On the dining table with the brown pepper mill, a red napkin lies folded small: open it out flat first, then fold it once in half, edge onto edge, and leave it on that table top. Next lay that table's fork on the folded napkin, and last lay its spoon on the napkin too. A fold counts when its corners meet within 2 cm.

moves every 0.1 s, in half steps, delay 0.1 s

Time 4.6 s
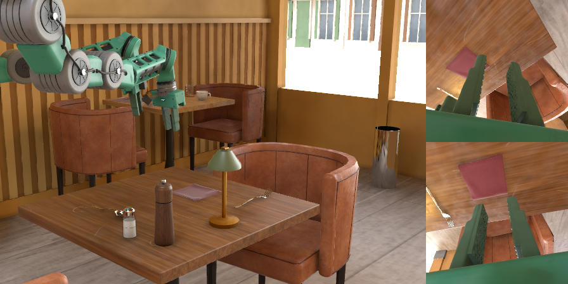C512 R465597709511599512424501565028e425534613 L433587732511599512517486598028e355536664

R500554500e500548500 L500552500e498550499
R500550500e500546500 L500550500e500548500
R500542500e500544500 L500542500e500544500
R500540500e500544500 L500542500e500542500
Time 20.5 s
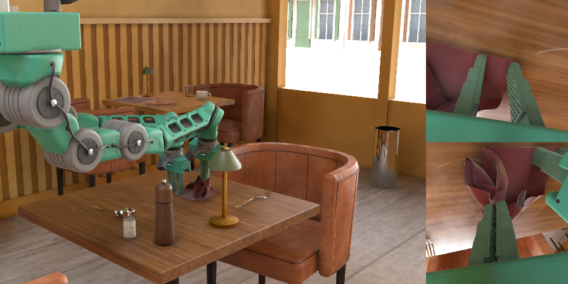C512 R492635701494594533411480541002e440578604 L468652710505600506427500569028e381573664

hold
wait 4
L501502498500500500496
L501502498500500500490
L502502497500500500490e499506497
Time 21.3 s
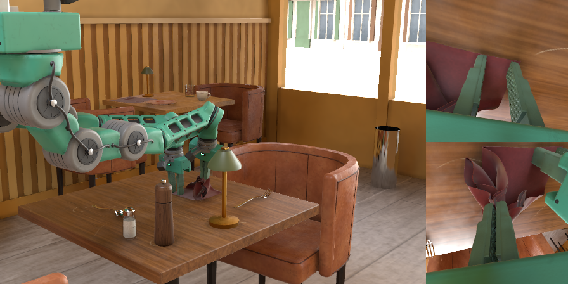C512 R492635701494594533411480541002e440578604 L468652709505600506427500569028e381573664

L503504495500500500490e499506497
L503504495500500500490
L504504498500498500490
L504502498
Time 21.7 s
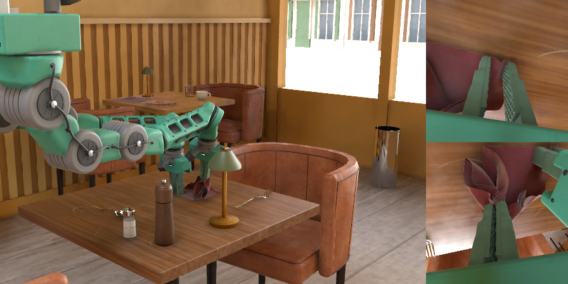C512 R492635701494594533411480541002e440578604 L469653709505600506427500569018e382574664

L504504498500500500491
L503504495
L503502495500500500494
L504502498
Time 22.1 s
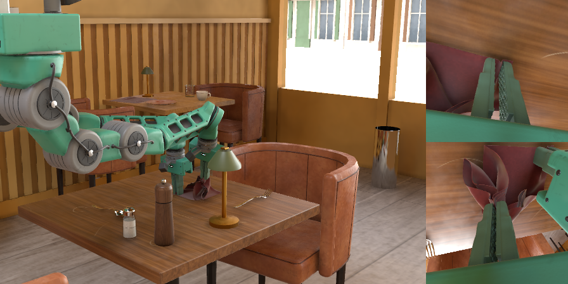C512 R492635701494594533411480541002e440578604 L470653708505600506427500568007e383573664

L504502498
L502502497500500500495
R500498500 L501500498
R500492500 L501490503
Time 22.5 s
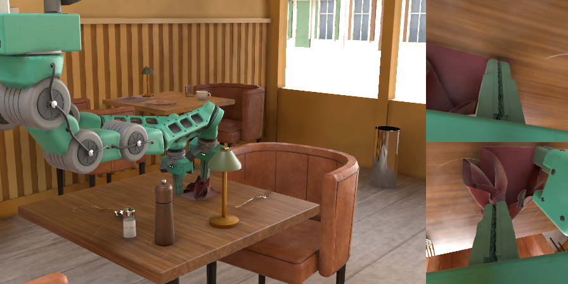C512 R492635701494594533411480541002e440578604 L470653708505600506427500568002e383572664

R500484500 L503478507
R500478500 L504466509
R500476500 L504464509
R500484500 L501478506
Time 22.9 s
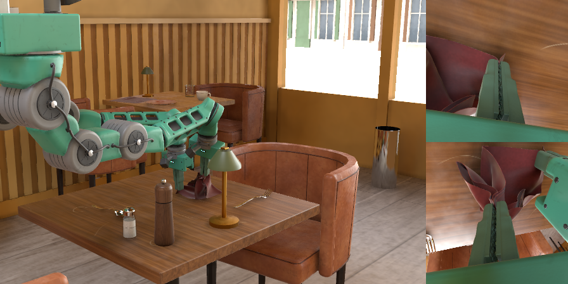C512 R492632701494594533411480541002e440577604 L471648709506600506427500568001e383571664

Le496514500
L498500499
hold
L500500500
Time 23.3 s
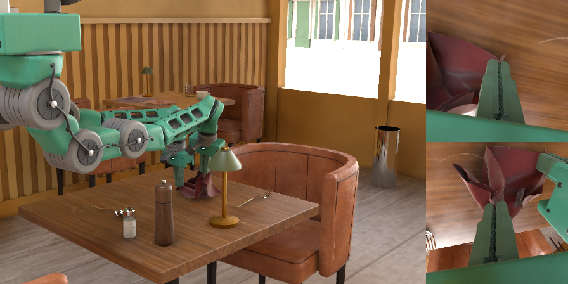C512 R492631701494594533411480541002e440577604 L471646709505600506427500568001e383571664

hold
hold
hold
hold
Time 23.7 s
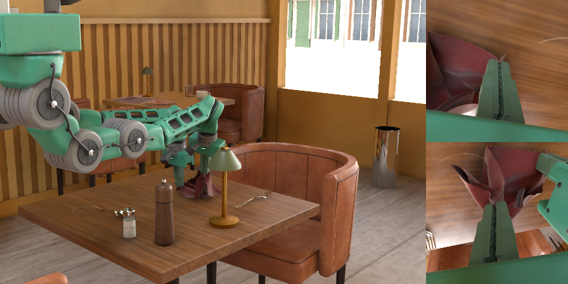C512 R492630701494594533411480541002e440576604 L471646709505600506427500568001e383571664

hold
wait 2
R502500497500500500510 L499496502
R503498495500500500512 L496492502
R508498491498500499500 L494488506
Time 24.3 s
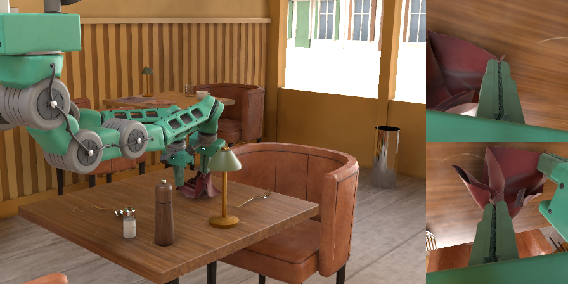C512 R492630701494594533411480541002e440577604 L471646709505600506427500568001e383571664

R509496489498500499522 L491484506
R510496485498500499500 L492476509
R509492482498500496522e500500496 L492466509501500498500e490516501
R506486475496500495500 L495448508502500497500e486516496
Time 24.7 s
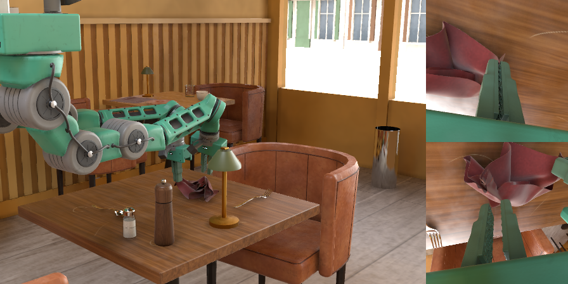C512 R494630698495595532411481541016e441577603 L469642711506600506427500568001e382572665

R502478471494502494500 L494430506504500498500e489508495
R498474466493502493500e494504491 L498410506505500496500e493494496
R494470465492500490500 L498402506506500494500
R483472463494500491500 L501396506508500495500
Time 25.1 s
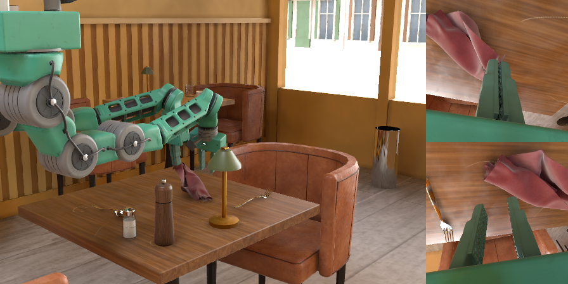C512 R495624692500596528410488543028e439577600 L468625713509599509427501568001e379574664

R472480459495498492500 L503396499508500495500
R464484456498496492500 L510392495506500494500
R457488456500494493500 L511394493506500494500
R451490457500494493500 L513396494507500493500
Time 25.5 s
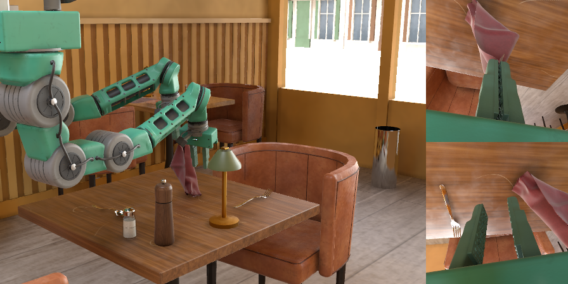C512 R488620683506596526409495541028e432583593 L470603712514598514427500568001e379569663

R450490456502494494500 L513396494509500494500
R451492457500494496500 L511400493508500495500
R454494461500494496500 L511404493506500494500
R465494473500494496500 L509430496505500496500
